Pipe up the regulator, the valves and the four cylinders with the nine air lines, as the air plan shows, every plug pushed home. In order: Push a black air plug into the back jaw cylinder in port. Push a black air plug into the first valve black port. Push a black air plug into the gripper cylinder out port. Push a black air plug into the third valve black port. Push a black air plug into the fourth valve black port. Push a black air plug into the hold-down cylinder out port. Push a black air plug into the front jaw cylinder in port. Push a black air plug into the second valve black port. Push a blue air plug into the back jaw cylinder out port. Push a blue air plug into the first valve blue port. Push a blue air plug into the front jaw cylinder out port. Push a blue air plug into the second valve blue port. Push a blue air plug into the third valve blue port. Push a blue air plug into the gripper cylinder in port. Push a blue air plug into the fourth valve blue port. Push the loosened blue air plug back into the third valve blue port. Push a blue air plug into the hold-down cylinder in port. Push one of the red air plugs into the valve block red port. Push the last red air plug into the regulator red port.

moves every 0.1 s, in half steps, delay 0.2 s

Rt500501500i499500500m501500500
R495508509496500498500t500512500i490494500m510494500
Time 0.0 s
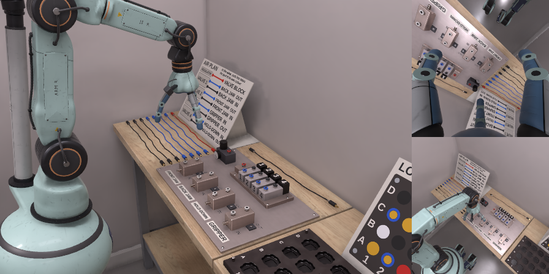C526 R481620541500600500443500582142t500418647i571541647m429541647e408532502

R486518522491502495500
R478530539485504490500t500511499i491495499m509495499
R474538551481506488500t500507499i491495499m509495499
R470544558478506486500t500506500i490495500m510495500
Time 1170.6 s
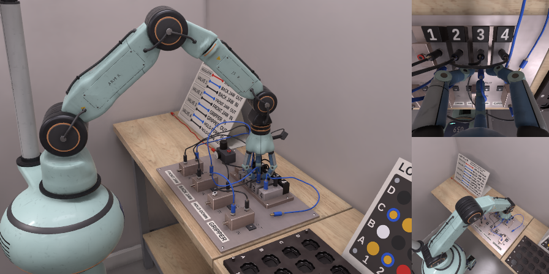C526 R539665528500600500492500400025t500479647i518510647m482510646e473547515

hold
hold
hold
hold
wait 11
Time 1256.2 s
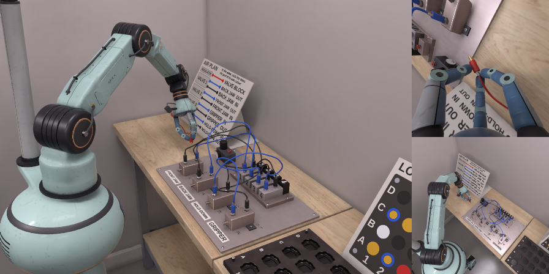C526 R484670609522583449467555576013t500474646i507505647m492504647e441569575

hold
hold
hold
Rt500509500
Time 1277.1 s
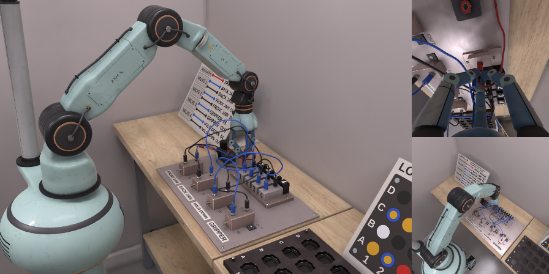C526 R531663560503599490596494473002t500490647i505507646m492505647e468549533

Rt500486499i517505500m487507499
R500502500t500485499m486508498
Rt500495500i506502500m489507499
Rt500501501i500500501m493505500
hold
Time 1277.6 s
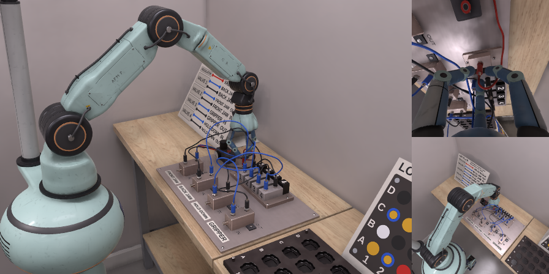C526 R531663560503599490596495473028t500476646i520511646m481510645e468549533

R500504498
R500508498502498500500t500501500m499500502
R500512500i499500500m500500502
R500514500m502499502
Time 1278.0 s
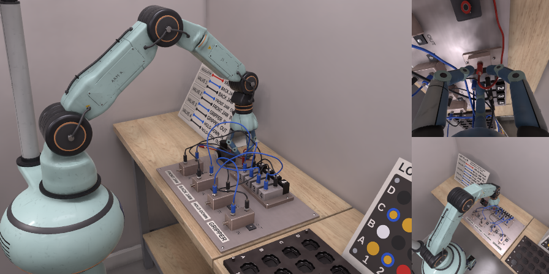C526 R531664560503599490596495473030t500479647i519510647m477513645e468549533

R500512500502500500500m503498501
R498508500
Rm503498500
R500502500
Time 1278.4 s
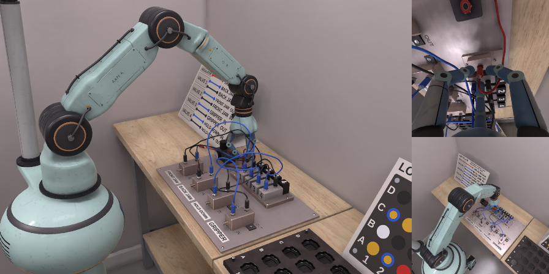C526 R531666560503600491596495474028t500479647i518510647m479512647e469550534

Rm502499500
hold
hold
Rm501500499
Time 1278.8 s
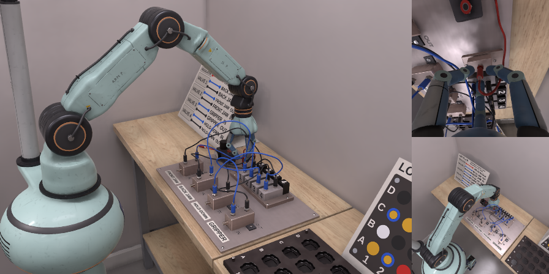C526 R531666560503600491596495474025t500479647i518510647m482510647e469550534

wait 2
Rt500506500i495497500m504498500
hold
Rt500506500i495497500
Rt500506500i495497500m504498501
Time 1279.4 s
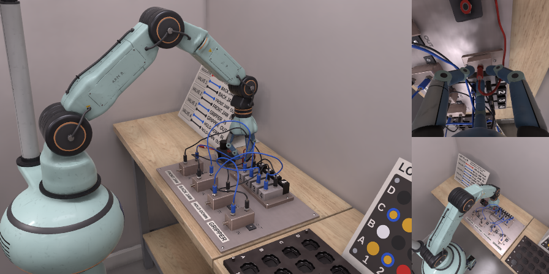C526 R531666560503600492596495474020t500482647i516509647m485509646e469550534

Rt500506500i495497500m504498501
Rt500506500i495497500m504497500
Rt500500499m500500499
Rt500512494i486492492m514491492
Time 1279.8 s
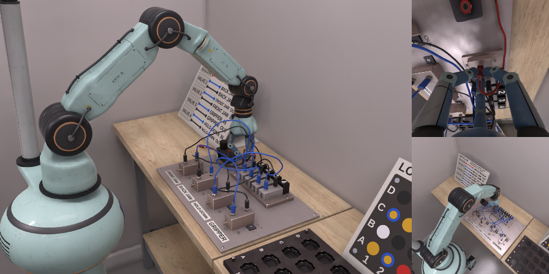C526 R531666560503600492596495474010t500488647i511506647m488508648e469550534

Rt500521488i475486482m526484482
Rt500522488i474485480m527484481
Rt500520489i476486483m525485483
hold
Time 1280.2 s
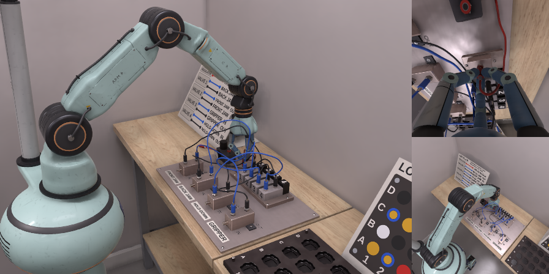C526 R531667560503600492596495474006t500490647i509505647m490507647e469550534

hold
R498502498
hold
Rt500520488i475486481m525484481
Rt500523486i472484478m528482478
Rt500525484i470483475m531481475
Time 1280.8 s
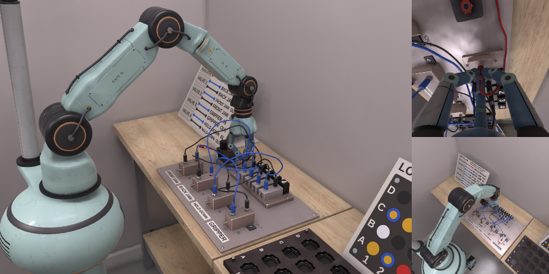C526 R530667560503600492596495474006t500490647i509505647m490507647e469550534

R498504500t500526483i469482473m532480473
R498506500
R500508500
R500512500500500502500
R500514500
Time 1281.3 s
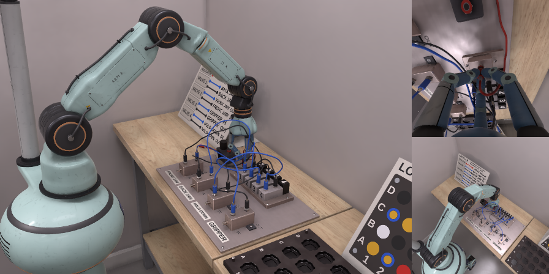C526 R530667560503600492596495474006t500490646i509505647m490507647e469550534

R500516500
R498518500
R498518500
R498516498
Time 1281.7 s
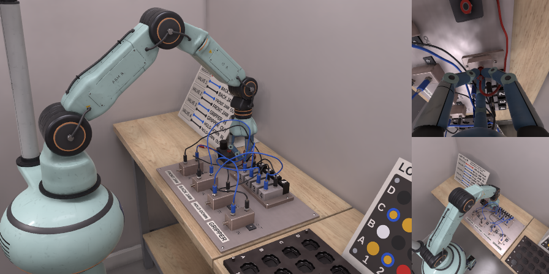C526 R530668560503600492596495474005t500490646i509505647m490507647e469551534

R498518498
R500522500
R500524500
R500524498
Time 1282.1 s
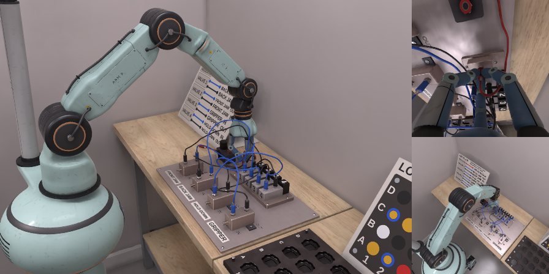C526 R530668560503600492596495474005t500491646i509506646m490507647e469551534

hold
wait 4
R498520500
R498516500
R498512500
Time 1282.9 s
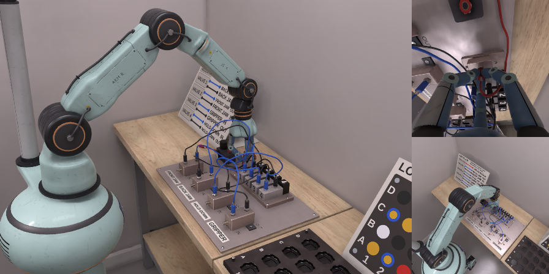C526 R530668560503600492596495474005t500491646i509506646m490507647e469551534

R498508498
R498504500
R498498500
R498494500
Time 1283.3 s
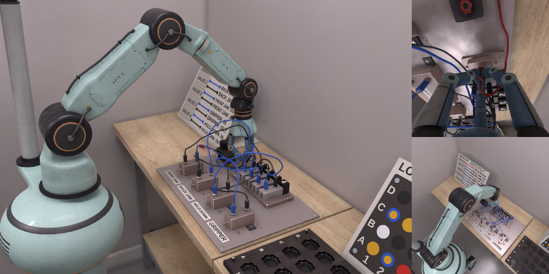C526 R530668560503600492596495474005t500491646i509506647m490507647e469551534

R498492500
hold
R500492500
hold
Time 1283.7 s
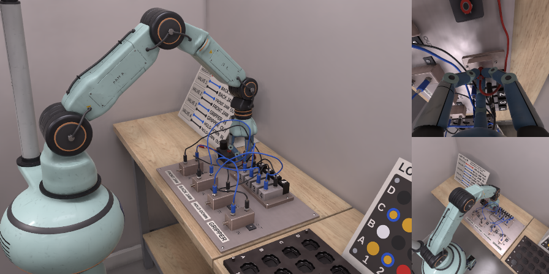C526 R530668560502600492596495474006t500490646i509505647m490507647e469551534

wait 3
R498498500t500523486i472484477m528482477
R498500500t500510493i485491489m515490489
Rt500495499i502501498m499499498
Rt500489500i508505500m492503500
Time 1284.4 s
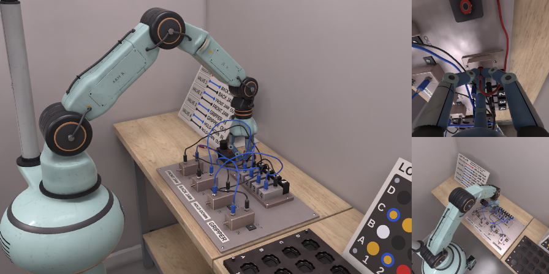C526 R530668560503600492596495474006t500490646i509505647m490507647e469551534

Rt500489500i509506500m491504500
Ri508505501m492504500
R498496500498500500500t500498500i504502500m494503500
R500490500494500501500i501500500m495502500
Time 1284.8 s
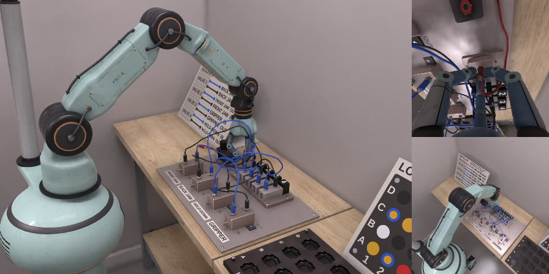C526 R530667560503600492596495474022t500480646i516510646m484510646e469551534

R500484500492502503500i499499500
R500482502490502503500m498500500
R500480504490500503500
R498480504490500503500m500500501
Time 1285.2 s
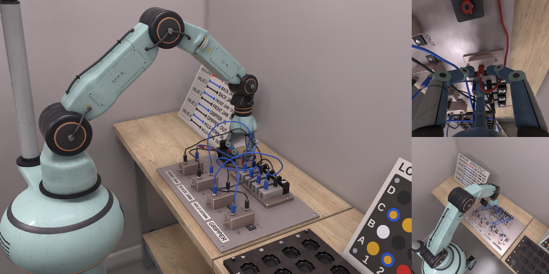C526 R530664560501599486596495473027t500479646i518510646m479512646e468551535

R500480504490502503500m501500501
R502480504490502503500i499500500m500501500
R502480504494500503500t500504499i494497498m505497498
R500480504496500502500t500508497i490494495m510495495
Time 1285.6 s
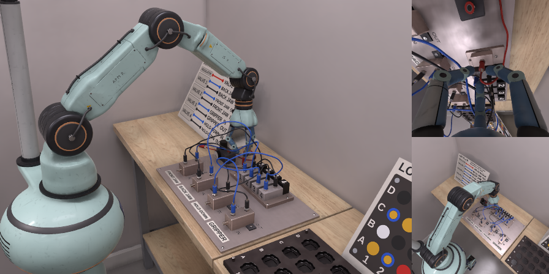C526 R530660561499598480596495473027t500479646i518510646m479512647e468552537

R500480504i490494495m510494495
R503478506498500502500i494497498m506497498
R503480506498500502500t500500501i500500501m500500501
R501482506498500502500t500498501i503502502m497502502
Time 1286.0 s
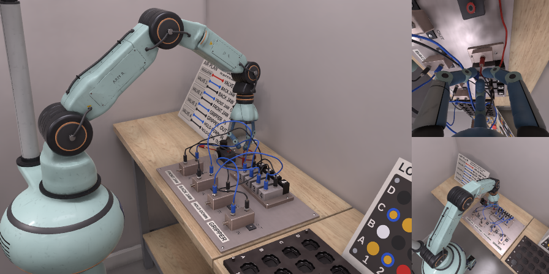C526 R531655562497597478596497473008t500486643i508505642m489507642e468551537

R503482508t500498502i504502502m496502502
R505482509i503502502
R507484511502500500500t500499501m497501502
R505486511504500500500i502501501
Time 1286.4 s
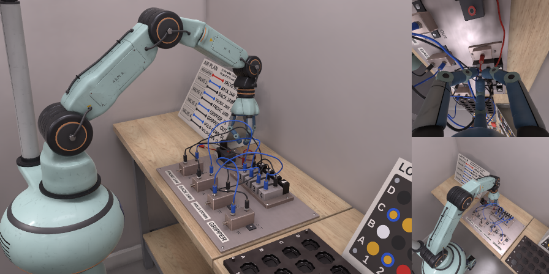C526 R531651563496597477596497473013t500485645i511506644m486508644e467551538

R507486511504500500500t500499501
R507486511504500500500i501501501
R508488513504500500500t500495501i505503501m498501501
R508488515504500500500
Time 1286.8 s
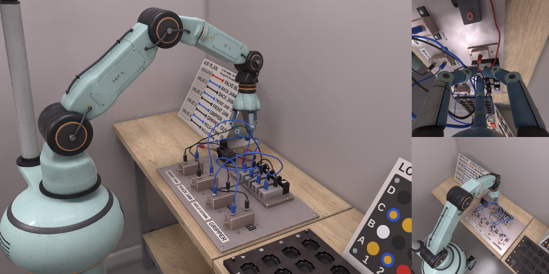C526 R532648566497598479596498473017t500484646i513507645m484509646e467551538

R508488515t500497500
R508490515502500500500
R508492513504500500500
R503494510
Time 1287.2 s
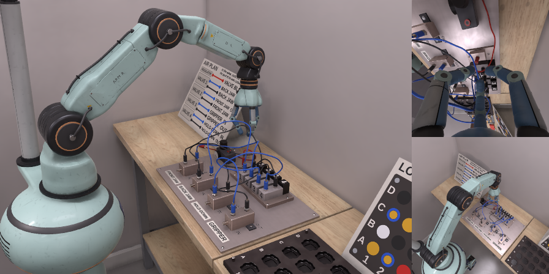C526 R534646569497598481596498473024t500480647i517510646m482510647e468552538

hold
R500500502
hold
hold
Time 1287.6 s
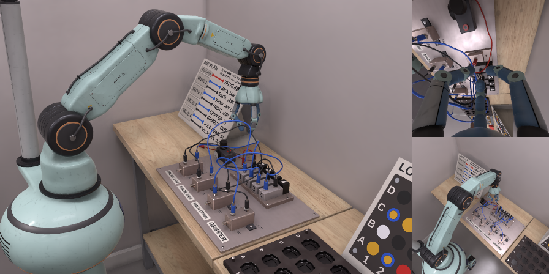C526 R535645571497598483596498473024t500480647i517510646m482510647e468553539

hold
R501492508502502500500
R500482520504502498500
R498474532504504498500
R495468541506506497500
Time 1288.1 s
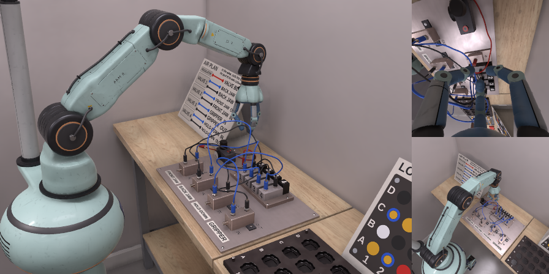C526 R535643573497599484596498472024t500480647i517510646m482510647e467552539

R487474546508506499500
R479482547510506499500
R470492542508508497500
R464500538508510497500
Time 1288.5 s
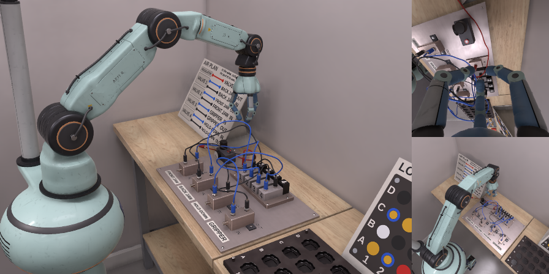C526 R531637583498600490594498467024t500480647i517510646m482510647e465551541

R458504535508510499500
R455504533506508499500
R455506531506508499500
R455508531506508499500
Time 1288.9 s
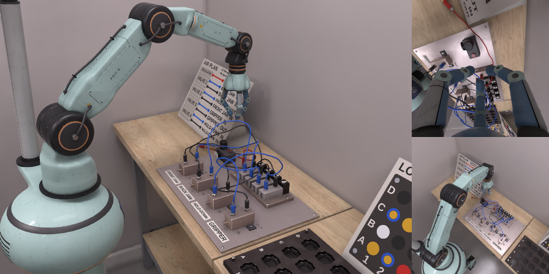C526 R522638591499600495592499461024t500480647i517510646m482510647e460547543

R455508533506508499500
R456510535508510497500
R457514533508510497500
R459520531506510497500
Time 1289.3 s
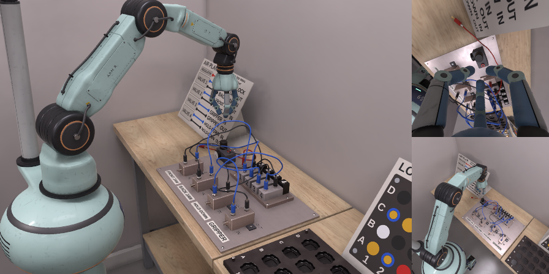C526 R513640598501600500589499454024t500480647i517510646m482510647e455544544

R463528528504510498500
R467534526504508496500
R470540523506508495500
R472544521506508497500
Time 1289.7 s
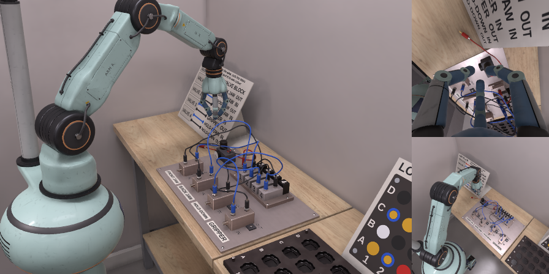C526 R506646604503600502586498449024t500480647i517510646m482510647e451543546

R474548519504508498500
R478548517504508498500
R479550514504508498500
R481548514504508498500
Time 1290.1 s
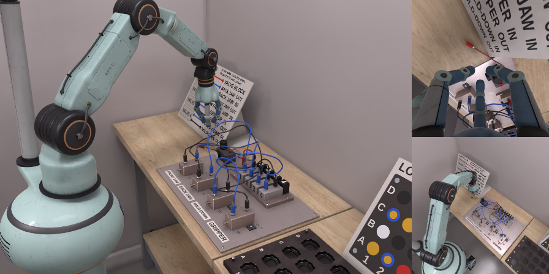C526 R500657609506600505582498443024t500480647i517510646m482510647e450545550

R485540514504506498500
R493526509
R496512504
R498504500
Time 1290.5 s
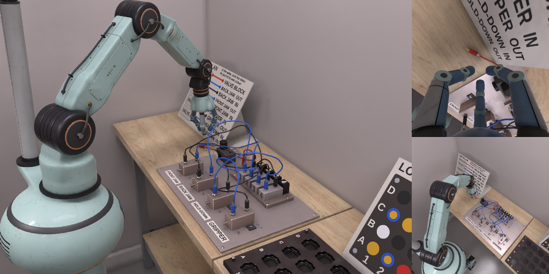C526 R497664611507599507580498440024t500480647i517510646m482510647e450548553

hold
hold
hold
Rt500486500i496497500m505498500
hold
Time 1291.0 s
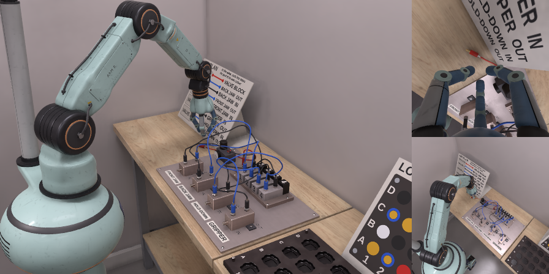C526 R497665611507599507580498440024t500480647i517510646m482510647e450548553

Rt500485500m504498500
Rt500487500i498499500
hold
hold
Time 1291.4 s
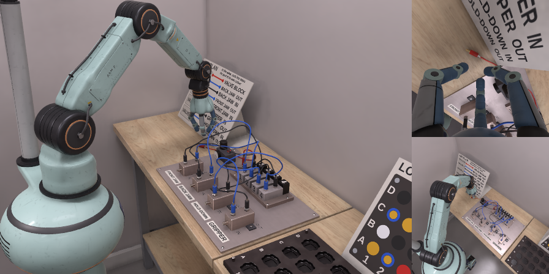C526 R497665611507599507580498440030t500463647i514508646m486508647e450548553

hold
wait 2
R500506504
R503514508
R503522510
